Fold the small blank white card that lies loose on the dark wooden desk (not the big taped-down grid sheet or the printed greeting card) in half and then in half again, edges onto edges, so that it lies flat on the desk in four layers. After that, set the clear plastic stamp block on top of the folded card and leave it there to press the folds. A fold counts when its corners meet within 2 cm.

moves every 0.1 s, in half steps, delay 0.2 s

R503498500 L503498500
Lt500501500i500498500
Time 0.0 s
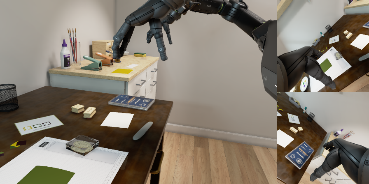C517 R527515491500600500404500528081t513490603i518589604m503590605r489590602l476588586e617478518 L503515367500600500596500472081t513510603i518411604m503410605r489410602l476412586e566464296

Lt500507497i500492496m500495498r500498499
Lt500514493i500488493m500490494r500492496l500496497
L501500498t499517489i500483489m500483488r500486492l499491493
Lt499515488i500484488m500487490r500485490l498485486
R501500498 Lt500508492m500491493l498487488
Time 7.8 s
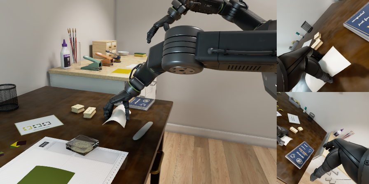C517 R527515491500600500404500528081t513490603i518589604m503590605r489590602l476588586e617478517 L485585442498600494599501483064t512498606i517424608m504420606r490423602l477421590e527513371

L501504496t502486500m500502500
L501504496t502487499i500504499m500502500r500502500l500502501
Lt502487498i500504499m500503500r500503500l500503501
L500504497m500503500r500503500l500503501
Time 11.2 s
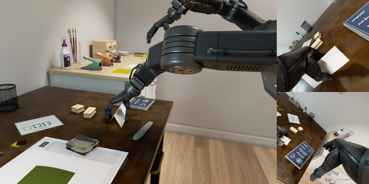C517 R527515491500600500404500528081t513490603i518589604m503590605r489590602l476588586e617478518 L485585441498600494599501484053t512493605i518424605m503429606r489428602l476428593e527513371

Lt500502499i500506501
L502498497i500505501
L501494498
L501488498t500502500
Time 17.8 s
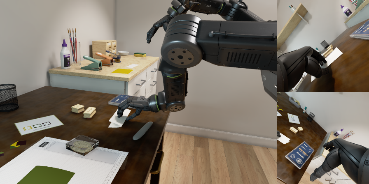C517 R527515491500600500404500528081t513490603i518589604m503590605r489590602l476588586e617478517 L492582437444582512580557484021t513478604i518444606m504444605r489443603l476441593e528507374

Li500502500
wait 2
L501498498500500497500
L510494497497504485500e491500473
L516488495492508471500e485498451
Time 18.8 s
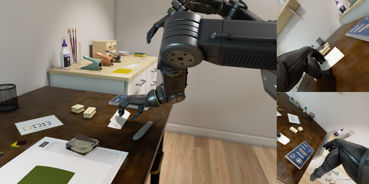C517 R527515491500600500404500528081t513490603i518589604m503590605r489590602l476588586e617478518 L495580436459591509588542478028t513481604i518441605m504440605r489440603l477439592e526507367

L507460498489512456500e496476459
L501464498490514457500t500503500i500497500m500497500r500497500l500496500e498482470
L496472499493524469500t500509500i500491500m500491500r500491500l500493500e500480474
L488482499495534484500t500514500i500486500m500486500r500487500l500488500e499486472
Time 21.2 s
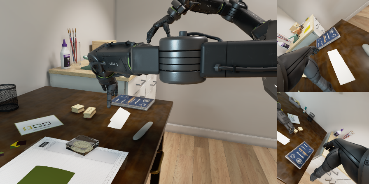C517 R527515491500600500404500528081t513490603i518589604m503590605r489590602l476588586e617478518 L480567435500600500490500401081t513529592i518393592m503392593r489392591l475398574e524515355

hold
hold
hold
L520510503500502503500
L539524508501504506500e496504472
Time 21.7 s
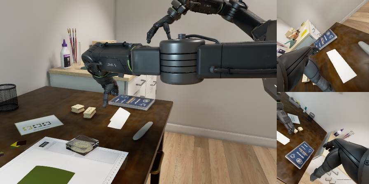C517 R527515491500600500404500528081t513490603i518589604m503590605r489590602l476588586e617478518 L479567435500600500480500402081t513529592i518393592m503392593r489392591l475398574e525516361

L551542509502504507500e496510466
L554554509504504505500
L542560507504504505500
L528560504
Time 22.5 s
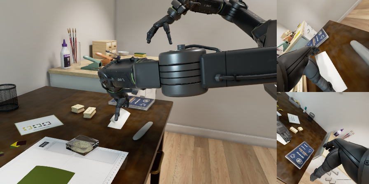C517 R527515491500600500404500528081t513490603i518589604m503590605r489590602l476588586e617478518 L489581437495600502477501403081t513529592i518393592m503392593r489392591l475398574e525522355

L501528498
L502526497
L502516497
hold
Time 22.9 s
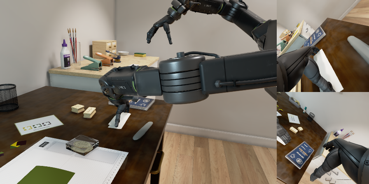C517 R527515491500600500404500528081t513490603i518589604m503590605r489590602l476588586e617478518 L489587437494600502477501403081t513529592i518393592m503392593r489392591l475398574e525525356

hold
hold
L501502498t500497503i500504503m500503503r500505503l501501501
L501500498t500497502i500503501m500501500r500506504l501503503
L501498498t500491505i500506503m500503501
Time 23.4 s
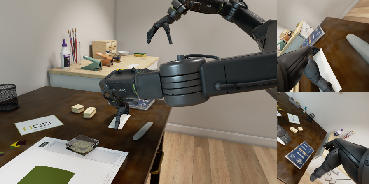C517 R527515491500600500404500528081t513490603i518589604m503590605r489590602l476588586e617478518 L489588437494600503477501403081t513529591i518392592m503392593r489392591l475398574e526526356

L501496498t500485509i500509505m500505502r500503502
L502492497t500484509i500509505
L502492497t501486507
Lt501487506i500506503m500503501r500502501l499500500
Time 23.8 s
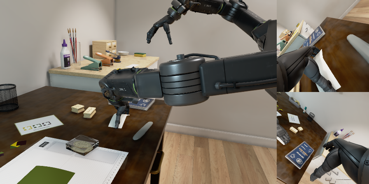C517 R527515491500600500404500528081t513490603i518589604m503590605r489590602l476588586e617478518 L489588438494600502477501403081t512524595i518397595m503396595r489398595l476403579e526526356

Lt501488505i500505503m500503502r500502502l500501501
Lt501489504i500506503m500503502r500503502
Lt501489504m500503502r500503502l500501501
Lt501488503i500506503m500504502r500504502l500502502
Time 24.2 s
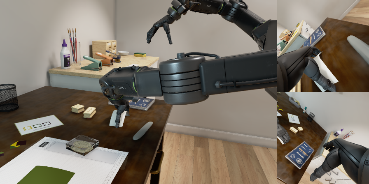C517 R527515491500600500404500528081t513490603i518589604m503590605r489590602l476588586e617478518 L489587437494600502477501403081t512515600i518403598m503399597r489399596l476404580e525525356

Lt501488503i500506503r500503502
Lt501487503m500503502r500503502l500503502
Li500506503m500503502
Lt501487504r500502501l500502501
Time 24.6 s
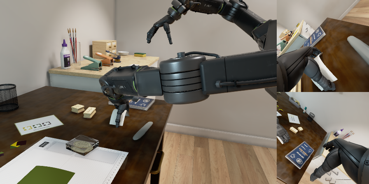C517 R527515491500600500404500528081t513490603i518589604m503590605r489590602l476588586e617478518 L489586437494600502477500403081t512512601i517406600m503403599r489403598l476406581e525525356

Lt501486504i500507503m500503502r500503502l500502502
Lt500485503i500507503m500503502r500503502l500503502
Lt500484503i500508503m500503502r500503502l500503502
Li500508503m500503502r500503501l500503502
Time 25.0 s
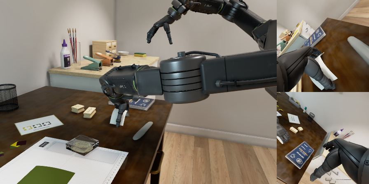C517 R527515491500600500404500528081t513490603i518589604m503590605r489590602l476588586e617478518 L489586437494600502477500403081t513510602i517408602m503406601r489406600l476408583e525525356

Lt501484502i500508502m500503501r500503501
Lt501484502i500508502m500503501l500502501
Li500508502m500503501r500502500
Lt501483503i500510504m500505502r500504500l500503502
Lt501483504i500510504m500506502r500506500l500503502
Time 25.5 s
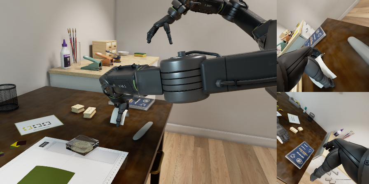C517 R527515491500600500404500528081t513490603i518589604m503590605r489590602l476588586e617478518 L489585437494600502477500403081t512506603i517412603m503410603r489410602l476412586e525525356

Lt501489503i500507503m500505502r500506500l500504503
Lt500492502i500505502m500502501
Lt500494501m500503500r500504500l500504502
Lt500497501i500504501m500502500
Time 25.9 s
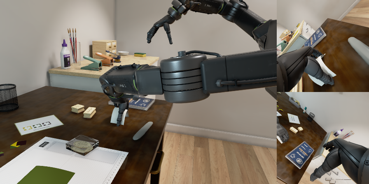C517 R527515491500600500404500528081t513490603i518589604m503590605r489590602l476588586e617478518 L489585437494600502477501403074t512502605i517415606m503415605r490416602l476416588e525525356

Lt500497500
L501508496t501490501i501506501m500502500
L499500494t501482501i500510501m500504500r500501500
L499498494t501479501i500511501m500505500
L500498497i500510501r500502500l500501500
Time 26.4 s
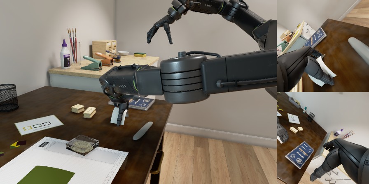C517 R527515491500600500404500528081t513490603i518589604m503590605r489590602l476588586e617478518 L489585438494600503477501403074t512503605i517417606m503417605r490419602l476420590e525525356

Lt501487499i500506499m500503500r500502500l500502501e499494504
Lt501490499i501502498m500503500r500503500
Lt501492499i501502498m500503500l500502501
Lt501484495i500514497m500514499r500506500l501505501
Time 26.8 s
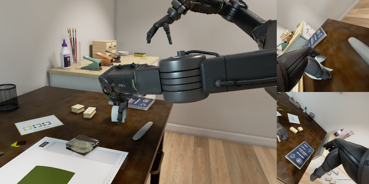C517 R527515491500600500404500528081t513490603i518589604m503590605r489590602l476588586e617478518 L489584437494600502477501403049t513487606i517429608m503421605r490421602l476421590e525524355

Lt501483494i500515497m500515499r500511500l501510501
Lt501483494i500515497m500515499r500515500l500514501
Lt501489497i500510498m500510499r500516500l500515500
L502498497t501493498i500507499m500507499r500512500l500512500
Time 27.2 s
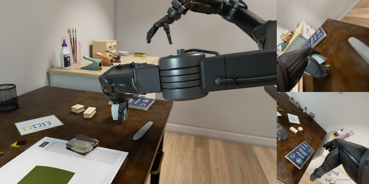C517 R527515491500600500404500528081t513490603i518589604m503590605r489590602l476588586e617478518 L489585437494600502477501403023t513473603i517440605m504433605r490428602l477427592e525524355

Lt500496499i500505499m500506499r500509500l500509500
Lt499502501i500502500m500503500r500506500l500506500
Lt499506503i500499501r500505500l500504500
Lt499507503m500500501l500503500
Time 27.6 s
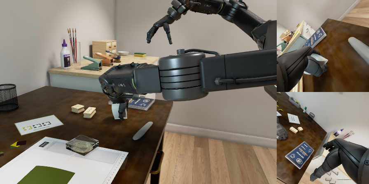C517 R527515491500600500404500528081t513490603i518589604m503590605r489590602l476588586e617478518 L489585437494600502477501403003t514463600i517450603m504444604r490444602l477443592e525524355

Lt499506502i500498501
Lt499514503i500489502m500490502r499490502l498491501
Lt499532502i501470501m500476502r499475502l498474498
Lt500541498i500462497m500465499r500464498l499463491
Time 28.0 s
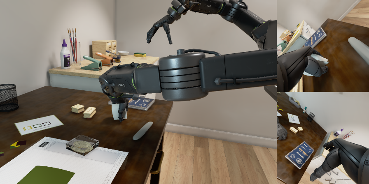C517 R527515491500600500404500528081t513490603i518589604m503590605r489590602l476588586e617478518 L489585437494600502477501403011t513470603i517448604m504445604r490449602l477447592e525524355

Lt501536494i500466494m500468495r501465494l501474492
Lt500522493i500480493r501477494l501484491
Lt500509496i500492497l501493495
Li500499500m500500501r500498500l501497498
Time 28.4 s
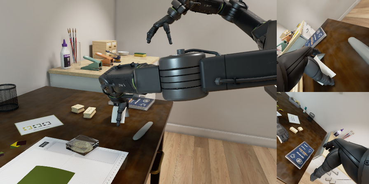C517 R527515491500600500404500528081t513490603i518589604m503590605r489590602l476588586e617478518 L489585437494600502477501403081t513509603i518411603m503412605r489414602l475413586e525524355

Lt500496502i500505503m500504502r500506503l501504503
Lt500488504i500510503m500506502
Lt500501500i500499499m500498499r500498499l500498498
L501494498t500504498i500496498l500496497
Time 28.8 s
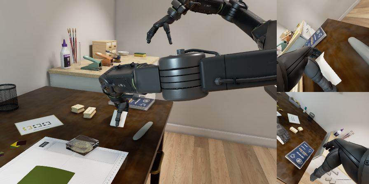C517 R527515491500600500404500528081t513490603i518589604m503590605r489590602l476588586e617478518 L489585437494600502477501403081t513517600i518405601m503406603r490405600l476408583e525524355

L501490498l500495496
L502482497
L502478497
hold
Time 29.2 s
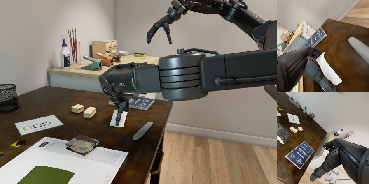C517 R527515491500600500404500528081t513490603i518589604m503590605r489590602l476588586e617478518 L489584437494600502477501403081t513517600i518405601m503404602r490404599l477407582e525523355

L503490500
hold
hold
hold
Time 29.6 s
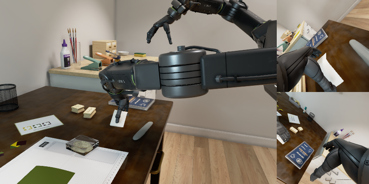C517 R527515491500600500404500528081t513490603i518589604m503590605r489590602l476588586e617478518 L489582437494600502477501403081t513518599i518404601m503404602r490403599l477406581e525522354

L508502496t500497502i500503502m500503502r500503502l500503503
L514504495500502500500t500495503i500506503m500505503r500505503l500505504
Li500506503m500505503r500506503
L508502496t500496502i500506503m500506502r500506502l500505503
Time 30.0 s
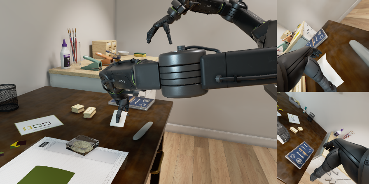C517 R527515491500600500404500528081t513490603i518589604m503590605r489590602l476588586e617478518 L490582437494600502477501403081t513517600i518405601m503405603r490405600l477407582e525522354

Lt500496502m500506501r500506501l500504503
Li500504501m500506500
Lt500496502i500503501m500505500r500505500
Lt500496501i500506500m500505500r500505500
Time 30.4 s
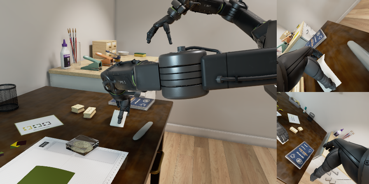C517 R527515491500600500404500528081t513490603i518589604m503590605r489590602l476588586e617478518 L491582437494600502476501403081t513512603i518412605m503413605r490412602l477413586e524522353

Lt500496501i500506500m500505500r500505500
Lt500495501m500505500r500505500l500501500
Li500505500m500505500r500505500
Li500506500m500505500r500505500
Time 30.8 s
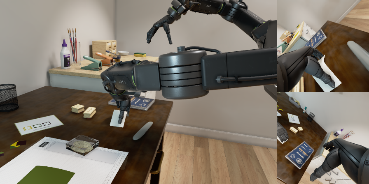C517 R527515491500600500404500528081t513490603i518589604m503590605r489590602l476588586e617478518 L491582437494600502476501403076t513507604i517419605m504419605r490418602l477414587e524522353

Li500506500m500505500r500505500l500498499
Lt500497500i500506500m500505500r500505500l500494497
Li500506500m500505500r500505500
Lt500497499i500506500m500505500r500505500
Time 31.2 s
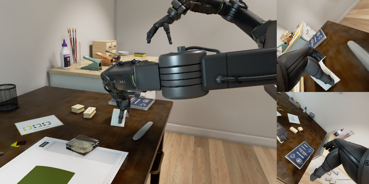C517 R527515491500600500404500528081t513490603i518589604m503590605r489590602l476588586e617478518 L491582437494600502476501403066t513504605i517425605m504425605r490424602l477414586e524522353

Lt500496500i500506500m500505500r500505500
Lt500496500i500505500m500505500r500505500
Lt500495500i500505500m500505500r500505500
Lt500495500i500505500m500505500r500505500
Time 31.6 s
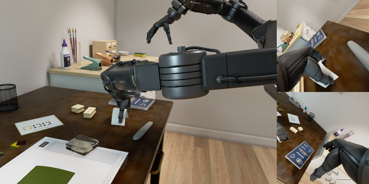C517 R527515491500600500404500528081t513490603i518589604m503590605r489590602l476588586e617478518 L491582437494600502476501403057t513500604i517432605m504431605r490430602l477409584e524522353

Lt500495500i500505500m500505500r500505500
Lt500495500i500505500m500505500r500505500
Lt500495500i500505500m500505500r500505500
Lt500495500i500505500m500505500r500505500
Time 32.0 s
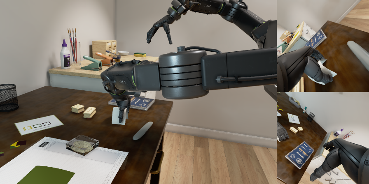C517 R527515491500600500404500528081t513490603i518589604m503590605r489590602l476588586e617478518 L491582437494600502476501403046t513496604i517437605m504437605r490436602l477409584e524522353

Lt500495500i500505500m500505500r500505500
Lt500495500i500505500m500505500r500505500
Lt500495500i500505500m500505500r499505500
Lt500495500i500505500m500505500r499505500
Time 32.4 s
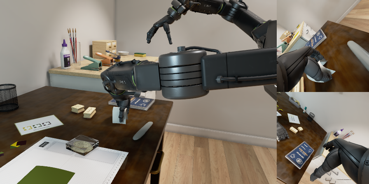C517 R527515491500600500404500528081t513490603i518589604m503590605r489590602l476588586e617478518 L491582437494600502476501403036t513491605i517442605m504442605r490443602l477409584e524522353

Lt500495500i500505500m500505500r500505500
Lt500495500i500505500m500506500r500505500
Lt500495500i500506500m500506500r500505500
Lt500495500i500506500m500506500r500505500
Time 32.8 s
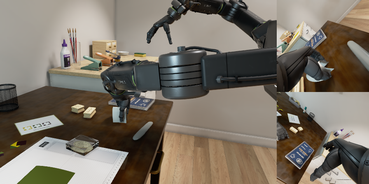C517 R527515491500600500404500528081t513490603i518589604m503590605r489590602l476588586e617478518 L491582437494600502476501403026t513487605i517448606m504448606r489449602l477409584e524522353

Lt500495500i500506500m500506500r500505500
Lt500495500i500506500m500506500r500506500
Lt500494500i500507499m500506499r500506500
Lt499494500i500507498m500506499r500506500
